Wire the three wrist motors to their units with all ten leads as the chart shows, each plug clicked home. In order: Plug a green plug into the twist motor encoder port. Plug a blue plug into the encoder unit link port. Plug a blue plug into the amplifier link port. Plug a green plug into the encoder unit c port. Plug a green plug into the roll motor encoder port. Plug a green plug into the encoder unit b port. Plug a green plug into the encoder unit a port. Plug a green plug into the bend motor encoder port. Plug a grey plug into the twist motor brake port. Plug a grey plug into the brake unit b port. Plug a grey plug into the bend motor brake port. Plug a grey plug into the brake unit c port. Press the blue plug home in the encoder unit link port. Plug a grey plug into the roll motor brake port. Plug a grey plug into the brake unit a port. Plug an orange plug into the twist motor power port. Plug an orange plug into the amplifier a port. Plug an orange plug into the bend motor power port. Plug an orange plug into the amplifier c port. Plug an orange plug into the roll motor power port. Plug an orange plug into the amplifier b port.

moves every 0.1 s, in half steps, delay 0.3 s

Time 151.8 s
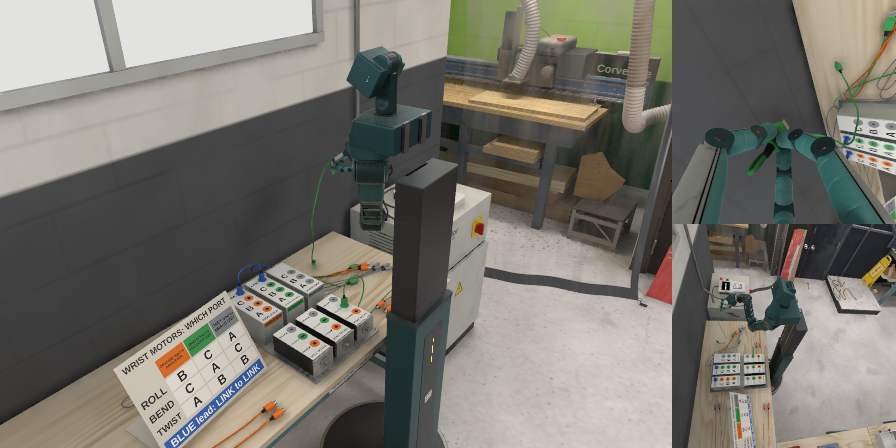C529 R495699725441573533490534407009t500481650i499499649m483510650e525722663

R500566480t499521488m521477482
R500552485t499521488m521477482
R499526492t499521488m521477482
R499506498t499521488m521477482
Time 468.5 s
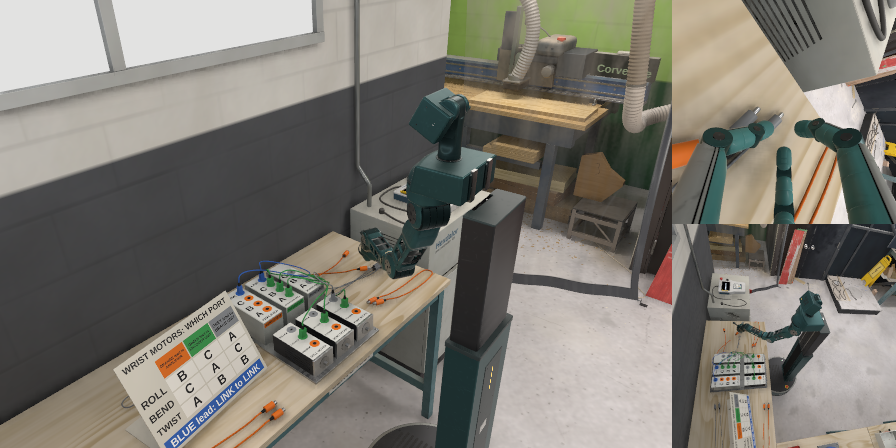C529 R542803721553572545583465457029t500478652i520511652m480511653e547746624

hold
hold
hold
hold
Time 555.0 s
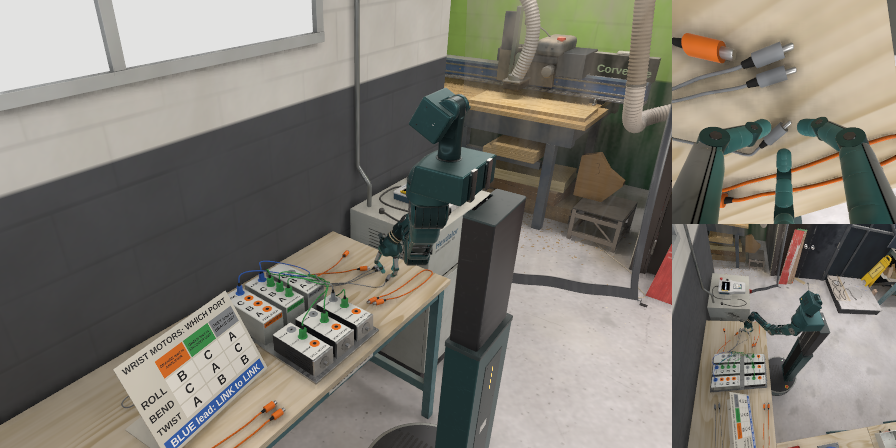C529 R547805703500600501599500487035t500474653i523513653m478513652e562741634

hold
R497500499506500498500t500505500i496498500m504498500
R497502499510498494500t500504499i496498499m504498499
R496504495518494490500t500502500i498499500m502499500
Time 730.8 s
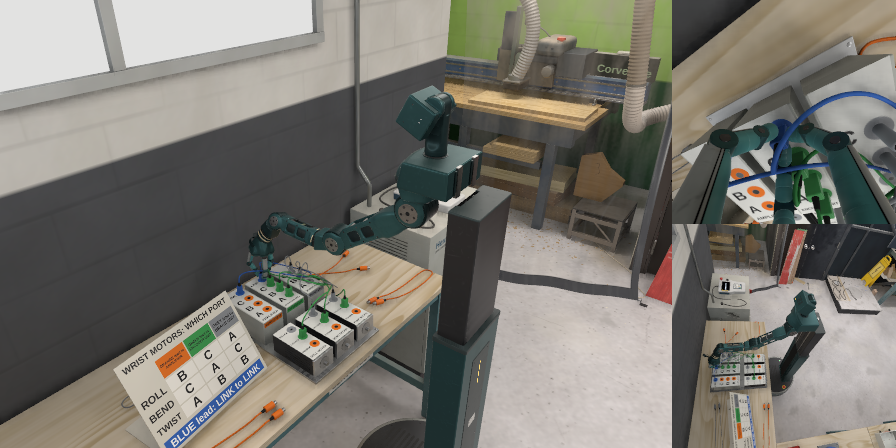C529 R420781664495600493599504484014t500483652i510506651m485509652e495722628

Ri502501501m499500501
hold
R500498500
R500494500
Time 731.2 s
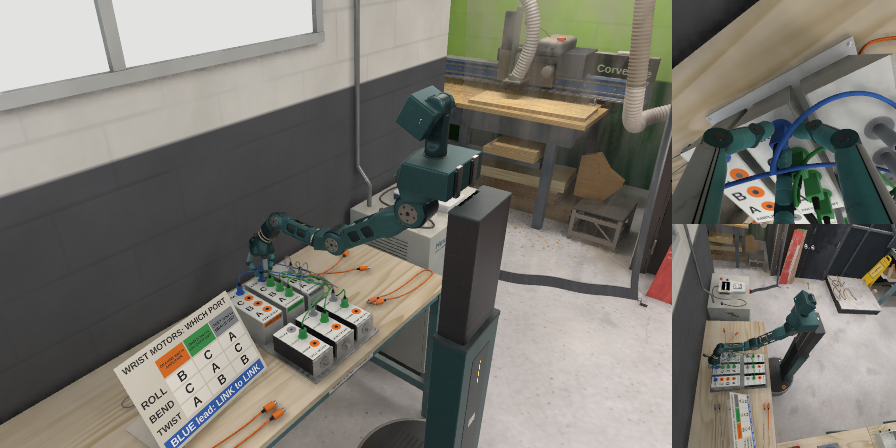C529 R420781664495600493599504484025t500478652i518510652m482510652e495722628

R500490500
R500488500
R500488500t500498500i503502500m498501500
R500488500t500493500i506504500m494504500
R501486497
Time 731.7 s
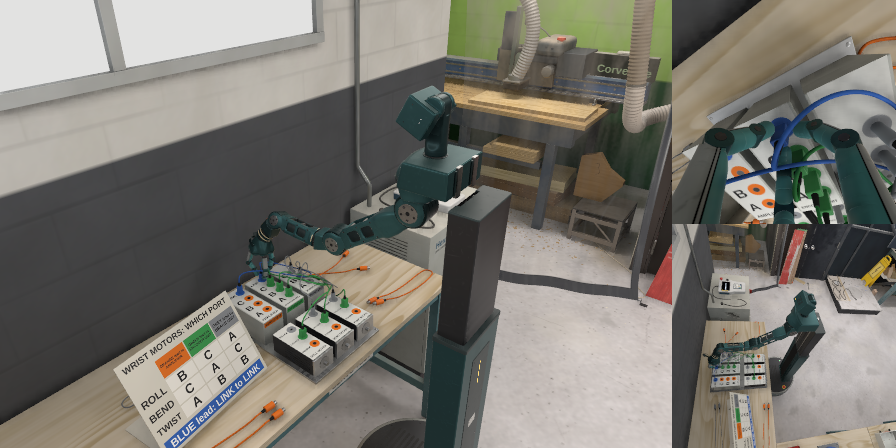C529 R420779664495600493599504484026t500479652i518510652m482511653e495722628

R501486497
R499484498
R499478498
R497470499
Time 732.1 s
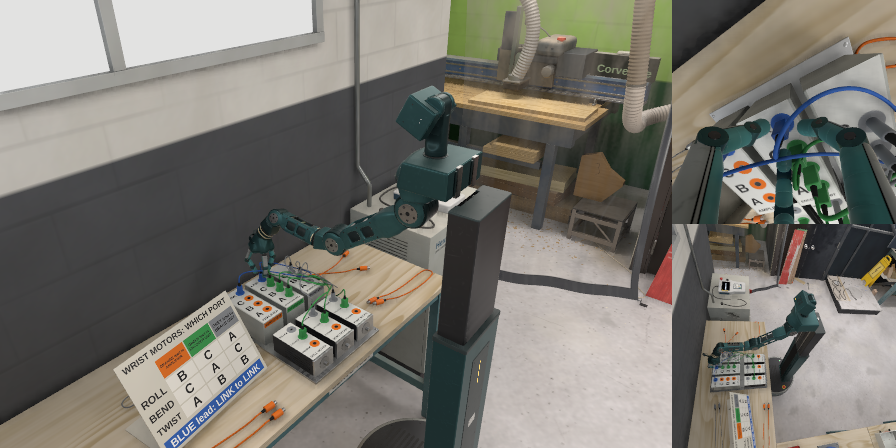C529 R420776664495600493599504484038t500472653i523513652m477514653e495723628

R500466500
R500464500
R500466500
R500468500
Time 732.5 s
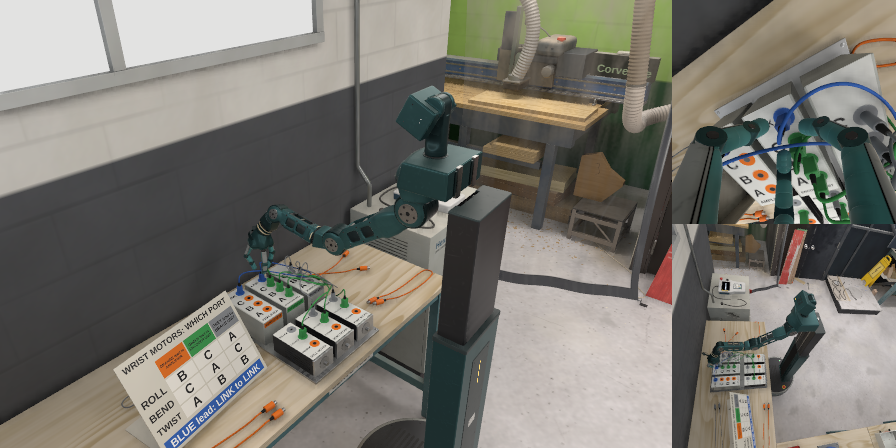C529 R420771664495600493599504484040t500472652i524514652m475514653e495722628

R500480500
hold
R500500500
hold
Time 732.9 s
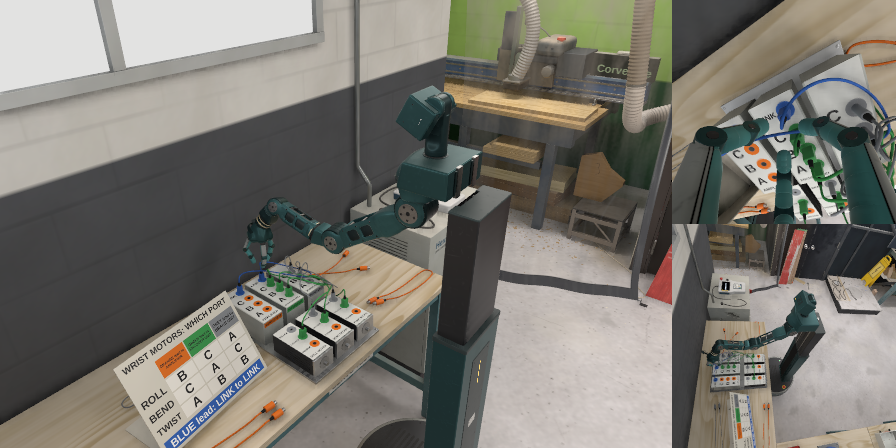C529 R420764664495600493599504484040t500472652i524514652m475514653e494721628

hold
hold
hold
R501502502
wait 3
R509500490502502499500t500502499i498499499m502499499
R518500482t500506498i493496497m508496497
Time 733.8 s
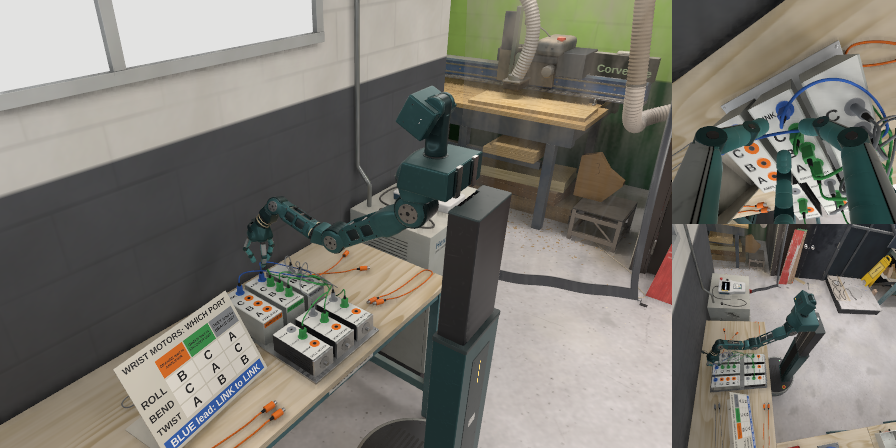C529 R420765664495600493599504484040t500472652i524514652m475514653e494721629

R521500478504502498500t500501500i499499500m502499500
R521498478503502497500t500505499i494496498m507496498
R521500478503504497500t500499501i502501501m498501501
R519498479t500502499i497498499m503498499
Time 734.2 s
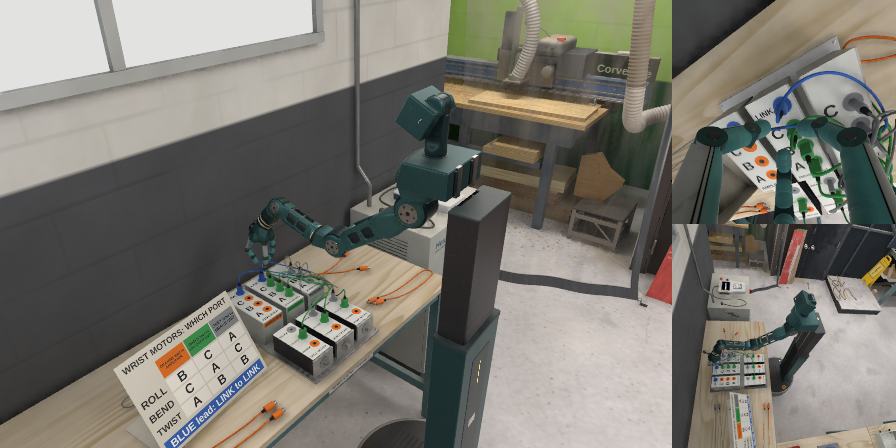C529 R422765662495600494599504483032t500475651i521512651m479512651e495724627

R518498480501502497500t500498501i503502502m497502501
R518498480501502497500
R510498487
hold
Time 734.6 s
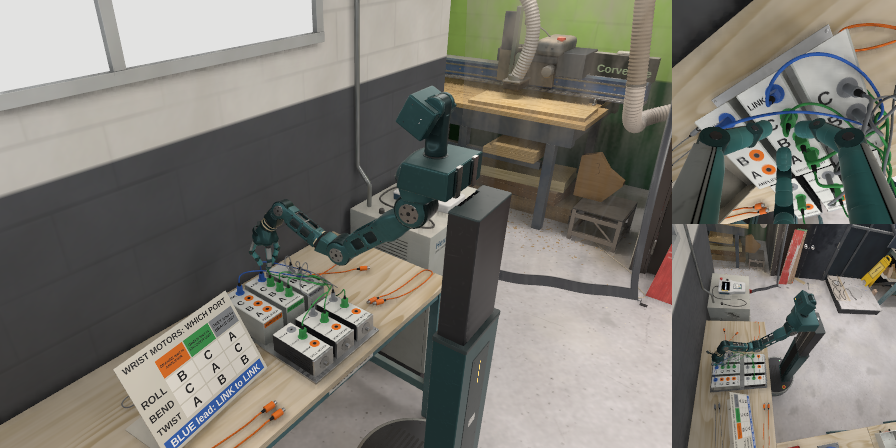C529 R427764657497600497598503481029t500476651i519511651m481511651e498729623

hold
hold
hold
hold
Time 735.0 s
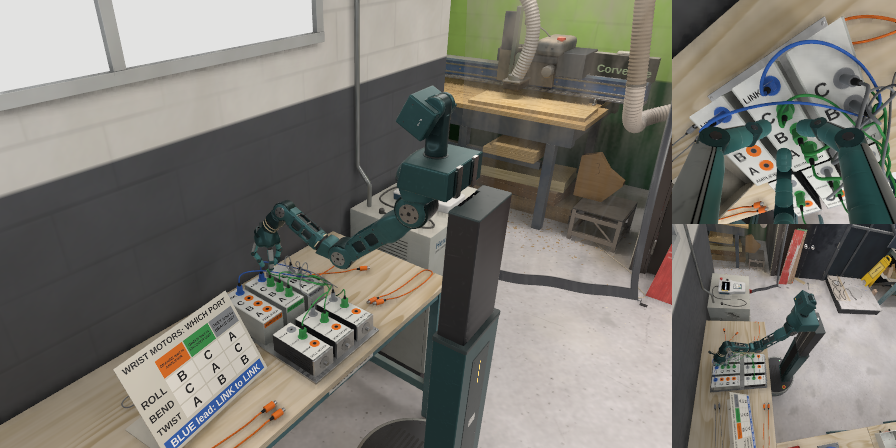C529 R429764655497600497598502481033t500475652i522513653m479512652e500732621

R502502499
R500508500
R500512500
R500512500
R501512502
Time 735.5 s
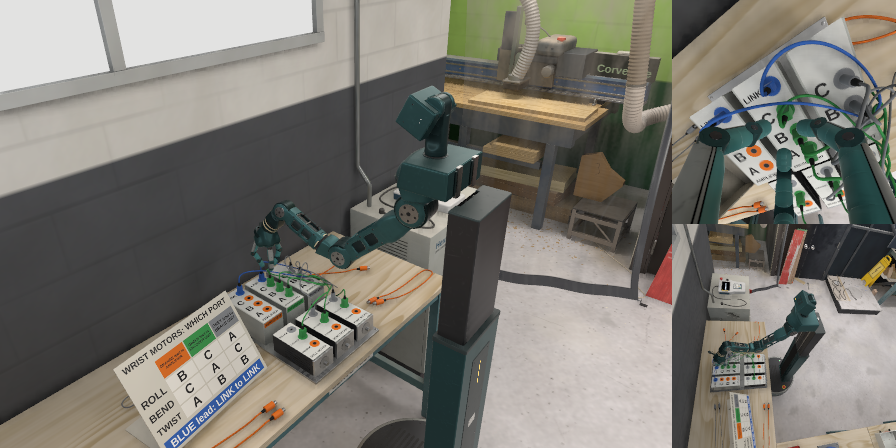C529 R429764655498600497598502481033t500475652i522513653m479512652e500732621

R501512502502500499500
R500512500
R499512498
R500512500
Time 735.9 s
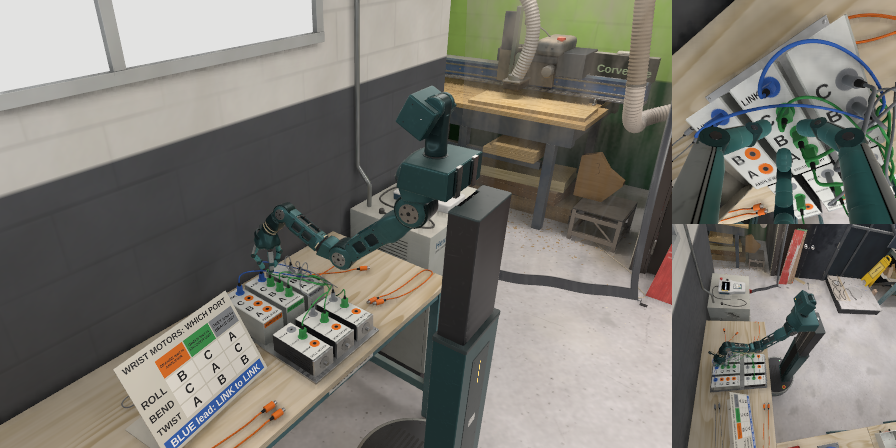C529 R428767655498600497598502481033t500475652i522513653m479512652e500732621

R500512500
R500512500
R500512500
R502510499
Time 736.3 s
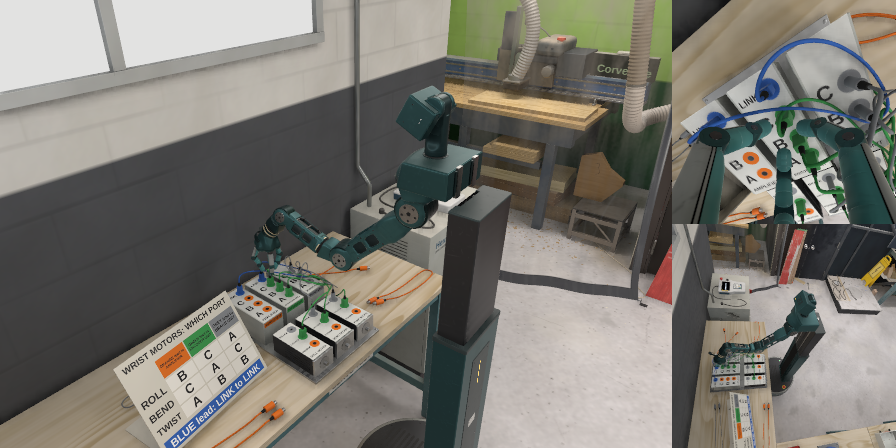C529 R428769655498600498598502481033t500475652i522513653m479512652e501733621

R502510499
R500510500t500501500i498499500m500500501
R499512498i498499499m501500500
R499512498t500507498i491495496m508495497
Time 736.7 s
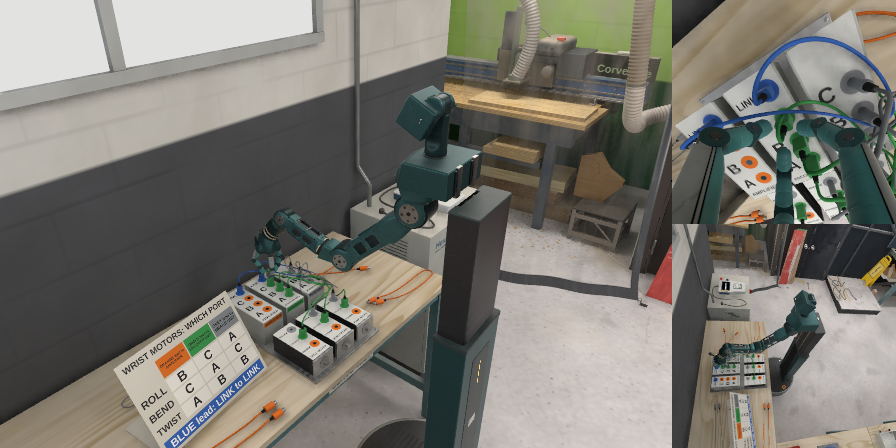C529 R429772655498600498598502481033t500475652i522513653m479512652e501734620

R500512500t500503500i498499500m503498500
R500510500t500505499i494497498m506496498
R500512500t500499501i503501502m498501502
R500512500m498501501
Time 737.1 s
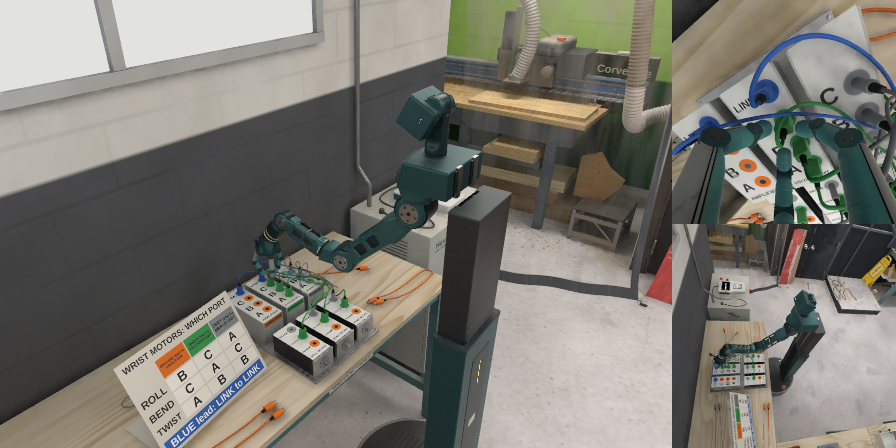C529 R429774655498600498598502481029t500477652i519511651m480511652e502734620

R500512500
R500512500
R500512500
R499510498
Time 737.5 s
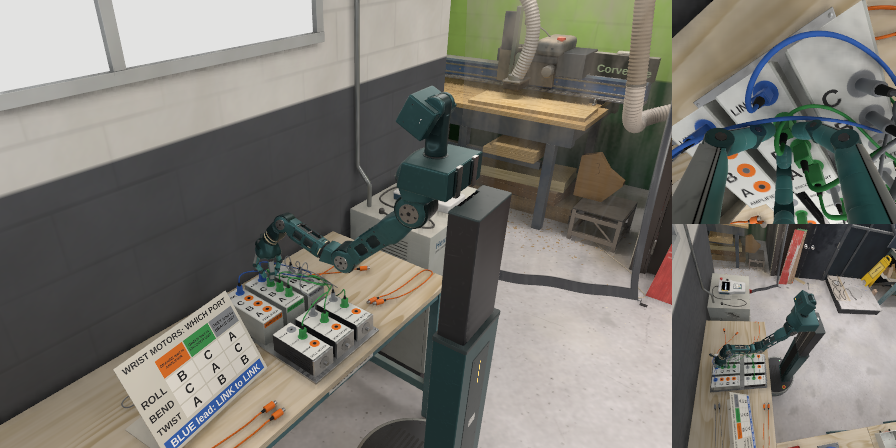C529 R428777655498600498598502481024t500479652i518510652m482510652e502735620

hold
hold
hold
R501500502t500503500i497498500m503498500
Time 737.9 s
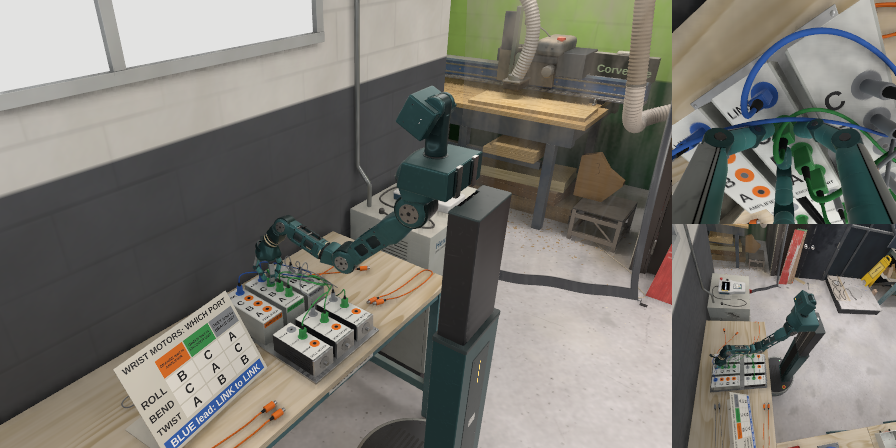C529 R428779655498600498598502481026t500479652i519511652m481511652e502735619

Rt500504500i496498500m504498500
Rt500504500i496498500m504498500
Rt500504500i496498500m504498500
Rt500505500i499500500m501500500
Rt500504498i494496497m506496497
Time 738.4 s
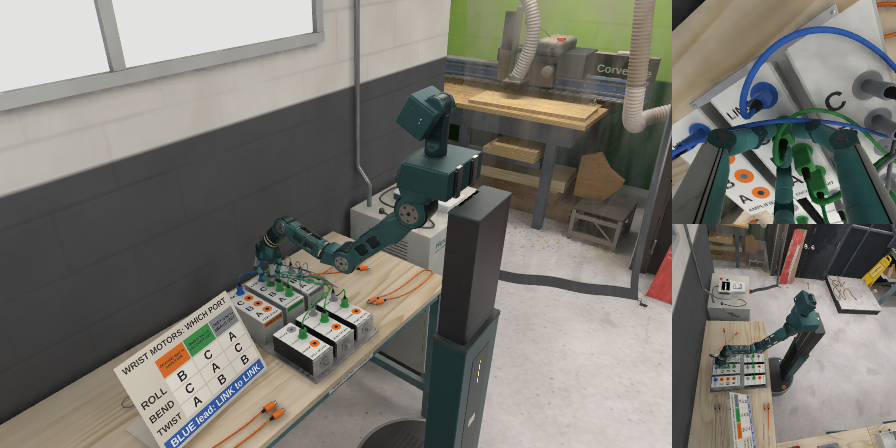C529 R428779655498600498598502481021t500482652i516509652m484509652e502735619

Rt500511495i485491492m515491492
Rt500518491i477487486m523487486
Rt500519490i476486484m524486484
hold
Ri476486484m524486484
Rt500519490
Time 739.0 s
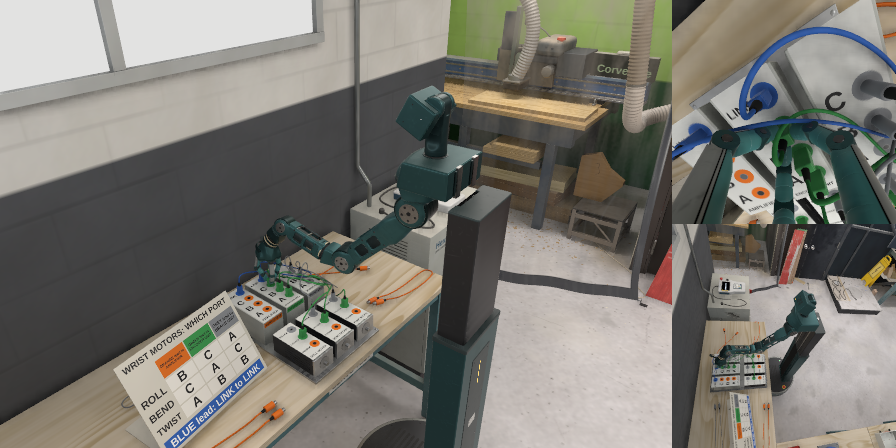C529 R428779655498600498598502481015t500485652i514508652m486508652e502735619

Rt500519489i476486483m525486483
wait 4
R499496498
R500494500
R500492500
R499490498
hold
hold
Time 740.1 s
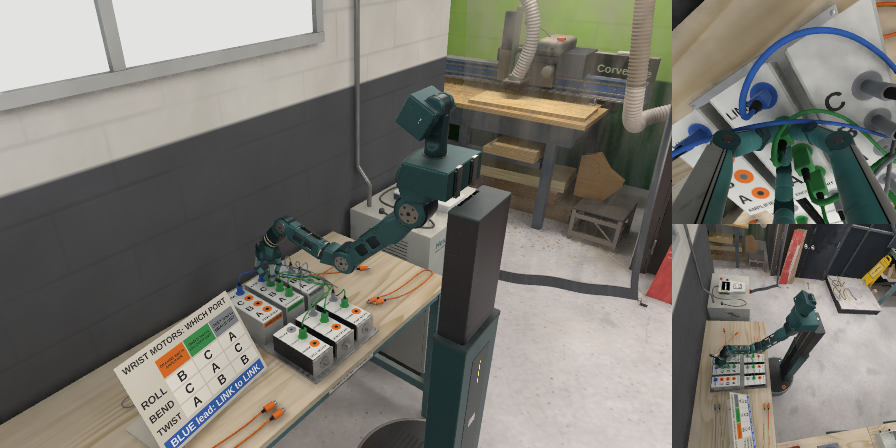C529 R429779655498600498598501481014t500485652i513507652m486508652e502735619

hold
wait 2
R502494499
R502496499
R502500499
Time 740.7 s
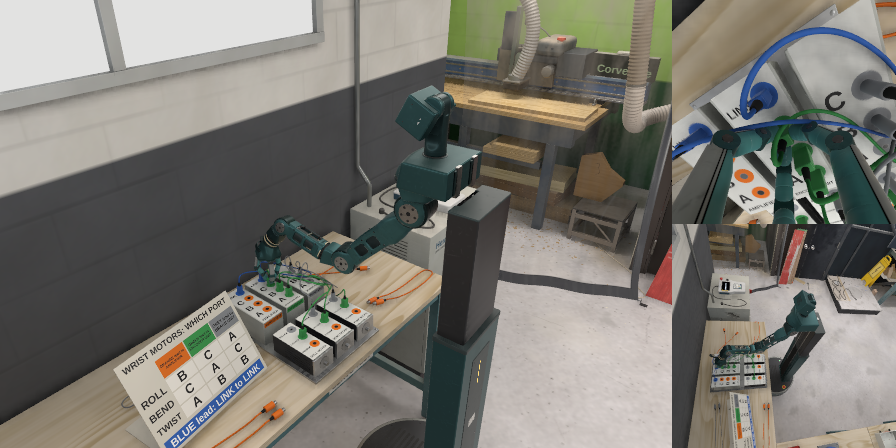C529 R428779655498600498598501481014t500485652i513507652m486508652e502735619

hold
R502502499
R500504500
R500506500
R500508500
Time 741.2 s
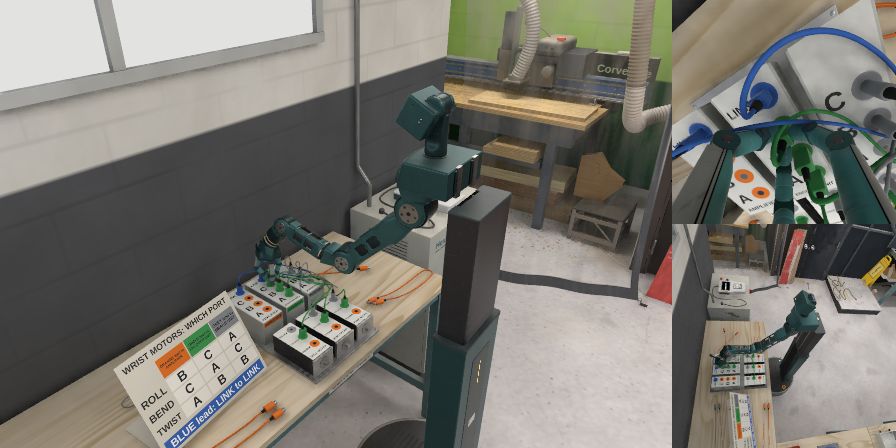C529 R428779655498600498598502481014t500485652i513507652m486508652e503735619

hold
R502510499
R502512499
R502514499
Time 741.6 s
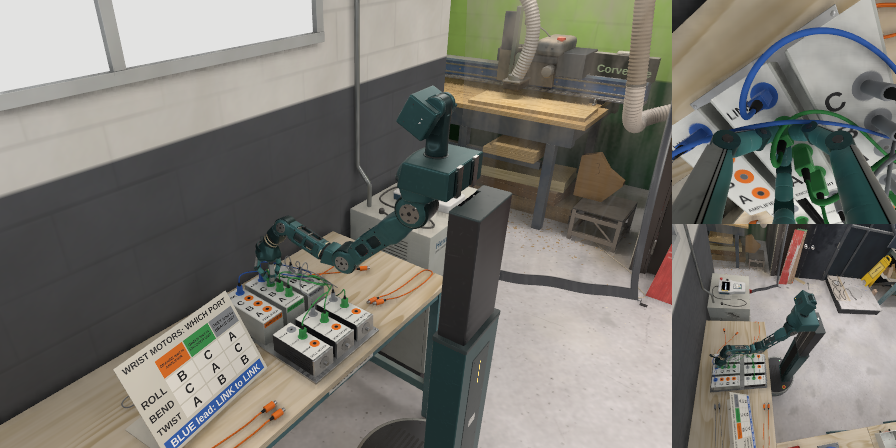C529 R428779655497600498598502481013t500485652i513507651m486508652e502735619

hold
R502516499
hold
hold
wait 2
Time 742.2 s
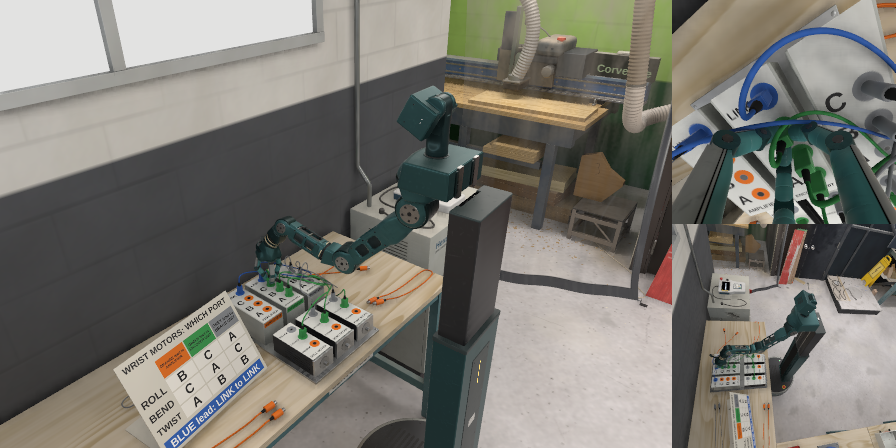C529 R428779655497600498598503481013t500485652i512507651m486508652e503735619

hold
R502516499
hold
R504518498
R503520497
R504520498
R504522498
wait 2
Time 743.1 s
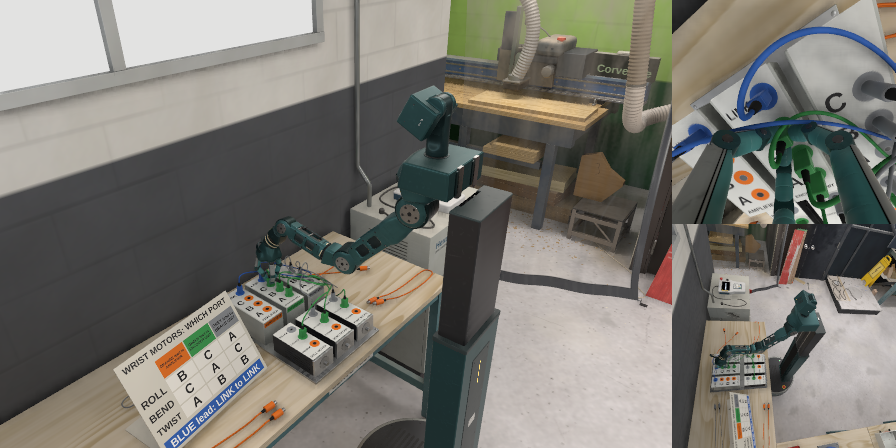C529 R429780655497600498598503481013t500485652i512507651m486508652e503736619

hold
R503520497
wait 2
R503516497
R503512497
R504508498
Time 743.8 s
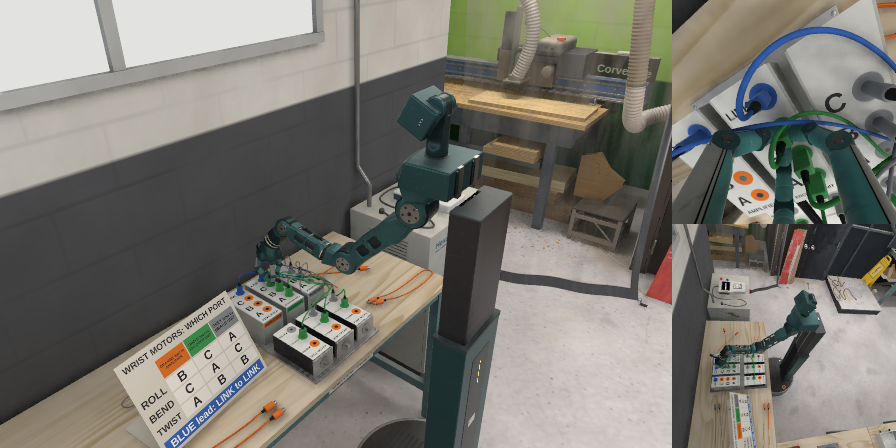C529 R429780655496600498598503481013t500485651i512507651m486508652e503736619

R504504498i477487485
R503502497t500513493i484491490m518489489
Rt500502498i497498498m505497497
Rt500494500i506503501m496502500
Rt500493501i507504502m494503501
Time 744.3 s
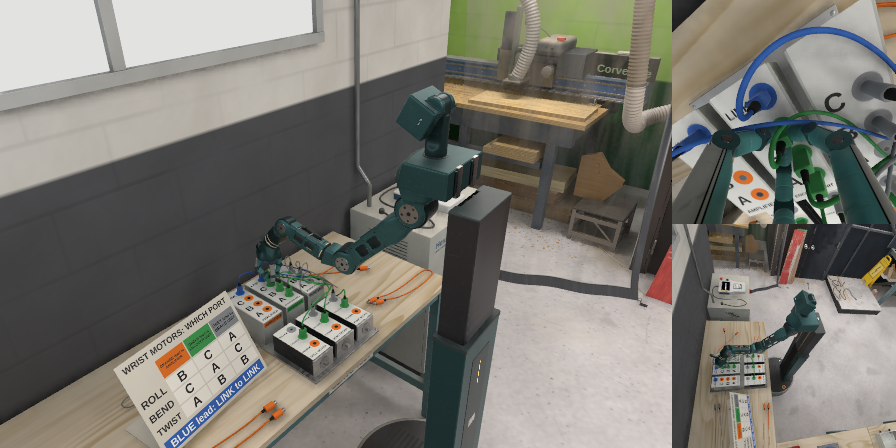C529 R429780655497600498598502481013t500485652i512507651m486508652e503736619

Rt500494501i507504502m494503501
Rt500496501m497502501
Rt500499500i501501500
Rt500501500
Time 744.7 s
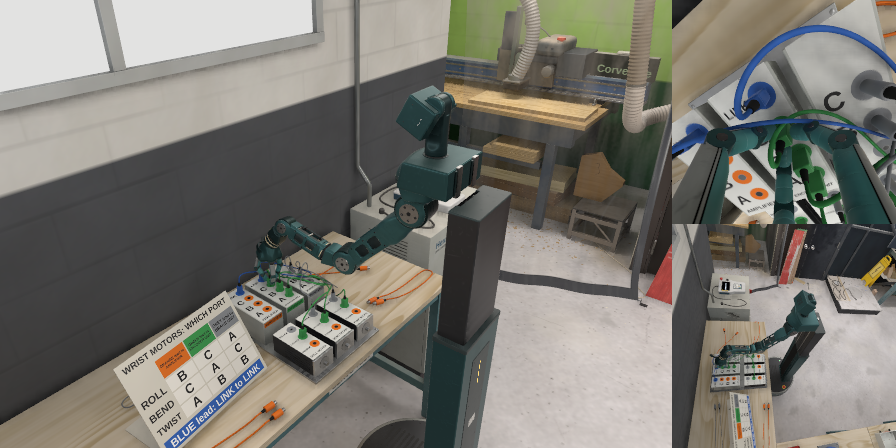C529 R429780655498600498598502481021t500480652i516509652m484509652e503736619

R501496502
R501490502
R498488501
R498488501t500497500i502501500m498501500
